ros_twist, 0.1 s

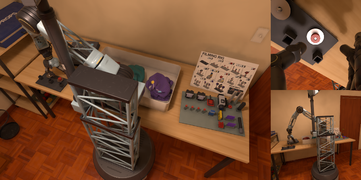R 196 656 100, 1 0 -100, 58 -82 1, 73, tips 0 -32 176, 30 91 180, 0 65 180, -30 92 179. Base. Camera -507 -310 1181, 57 22 -79, 36 -93 0

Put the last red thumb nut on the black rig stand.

twist: {linear: {x: 0.004, y: -0.015, z: 0.134}, angular: {x: 0.00, y: 0.00, z: 0.00}}
gripper: {position: 0.075}
thumb: {thumb_x: 0.000, thumb_y: 0.000, thumb_z: 0.000}
index: {index_x: 0.000, index_y: -0.016, index_z: 0.003}
middle: {middle_x: 0.000, middle_y: 0.000, middle_z: 0.000}
ring: {ring_x: 0.000, ring_y: -0.017, ring_z: 0.004}
cmd_vel: {linear: {x: 0.000, y: 0.000}, angular: {z: 0.00}}
